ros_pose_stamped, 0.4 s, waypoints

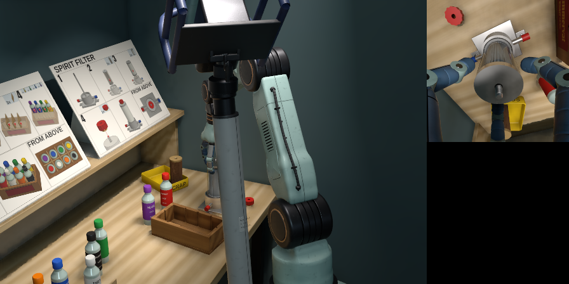R 464 -70 153, -1 1 -100, 35 94 0, 66, tips 0 -40 147, 35 20 147, -36 21 147. Base. Camera -851 728 871, 79 -47 -38, -52 -86 -1
pose: {position: {x: 0.4636, y: -0.0696, z: 0.1532}, orientation: {x: -0.176, y: -0.984, z: -0.002, w: 0.005}}
gripper: {position: 0.0657}
thumb: {thumb_x: 0.0000, thumb_y: -0.0403, thumb_z: 0.1466}
index: {index_x: 0.0352, index_y: 0.0198, index_z: 0.1467}
middle: {middle_x: -0.0364, middle_y: 0.0208, middle_z: 0.1466}
base: {forward: 0.0000, left: 0.0000, turn_left: 0.000}

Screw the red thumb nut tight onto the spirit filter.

pose: {position: {x: 0.4563, y: -0.0844, z: 0.1838}, orientation: {x: -0.168, y: -0.986, z: -0.002, w: 0.003}}
gripper: {position: 0.0666}
thumb: {thumb_x: 0.0000, thumb_y: -0.0406, thumb_z: 0.1465}
index: {index_x: 0.0329, index_y: 0.0195, index_z: 0.1457}
middle: {middle_x: -0.0335, middle_y: 0.0193, middle_z: 0.1457}
base: {forward: -0.0001, left: 0.0001, turn_left: 0.000}
